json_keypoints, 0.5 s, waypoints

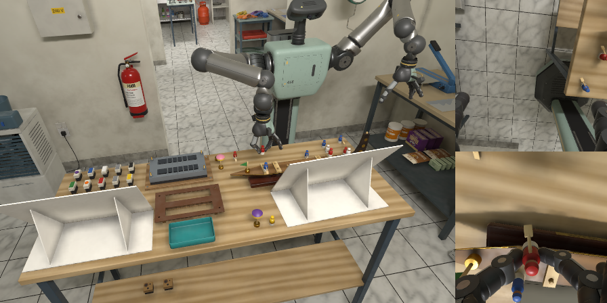R 464 -300 125, 0 3 -100, -22 98 3, 11, tips 0 -16 144, 23 87 141, 0 14 146, -23 79 145. L 418 343 266, 0 0 -100, 0 -100 0, 126, tips 0 76 145, 23 -102 129, 0 -74 147, -23 -102 129. Base. Camera 1442 -633 850, -80 15 -58, 20 98 -3
{"right": {"points": [464.1, -303.6, 244.5, 467.4, -315.6, 124.1, 460.5, -284.9, 124.9], "thumb": [0.0, -15.6, 144.3], "index": [23.0, 87.5, 141.1], "middle": [0.0, 13.5, 146.4], "ring": [-23.0, 79.3, 144.8]}, "left": {"points": [418.0, 342.6, 385.9, 417.8, 269.5, 266.0, 417.8, 415.6, 265.9], "thumb": [0.0, 75.5, 145.0], "index": [23.0, -102.4, 129.2], "middle": [0.0, -74.1, 146.5], "ring": [-23.0, -102.4, 129.2]}, "base": [0.0, 0.0, 0.000]}

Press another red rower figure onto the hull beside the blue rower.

{"right": {"points": [504.4, -312.2, 242.0, 504.5, -317.1, 121.7, 505.3, -296.8, 122.6], "thumb": [0.0, 2.0, 136.2], "index": [23.0, 88.7, 140.6], "middle": [0.0, -14.5, 131.8], "ring": [-23.0, 79.9, 144.4]}, "left": {"points": [417.7, 343.2, 385.8, 417.7, 270.0, 265.9, 417.6, 416.1, 265.8], "thumb": [0.0, 75.7, 144.9], "index": [23.0, -103.1, 128.7], "ring": [-23.0, -103.1, 128.7]}, "base": [0.0, -0.1, 0.000]}
